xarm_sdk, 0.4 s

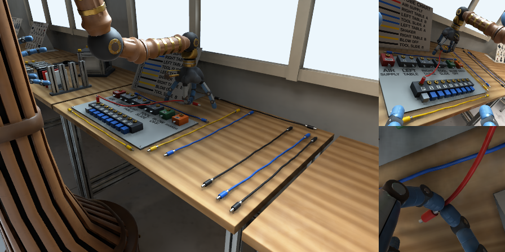R 611 -152 43, 0 0 -100, 90 43 0, 0, tips 0 -9 165, 121 0 175, 0 10 165, -121 0 174. L 123 297 244, 84 -55 1, -19 -26 95, 195, tips 0 110 179, 110 0 179, 0 -109 179, -109 0 179. Camera -220 -1006 505, 63 64 -44, 72 -70 0
right.set_servo_cartesian([611.2, -152.3, 43.2, -180.0, 0.1, 115.3])
right.set_gripper_position(0)
right.move_thumb(0.0, -9.0, 164.7)
right.move_index(121.1, 0.0, 174.6)
right.move_middle(0.2, 10.0, 165.0)
right.move_ring(-120.9, -0.2, 174.5)
left.set_servo_cartesian([123.3, 297.3, 244.1, 89.1, -18.8, 57.2])
left.set_gripper_position(850)
left.move_thumb(0.0, 109.8, 178.6)
left.move_index(110.1, 0.0, 178.6)
left.move_middle(0.0, -109.4, 179.4)
left.move_ring(-109.3, 0.0, 179.3)

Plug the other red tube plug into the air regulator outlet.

right.set_servo_cartesian([603.8, -145.6, 69.2, -179.8, 0.0, 115.3])
right.move_thumb(0.0, -3.3, 160.6)
right.move_index(121.0, 0.0, 174.6)
right.move_middle(0.2, 1.1, 159.0)
right.move_ring(-121.6, -0.2, 174.6)
left.set_servo_cartesian([123.3, 297.2, 244.0, 89.1, -18.8, 57.1])
left.move_thumb(0.0, 110.3, 178.7)
left.move_index(110.2, 0.0, 178.5)
left.move_middle(0.0, -109.8, 179.2)
left.move_ring(-109.9, 0.0, 179.5)
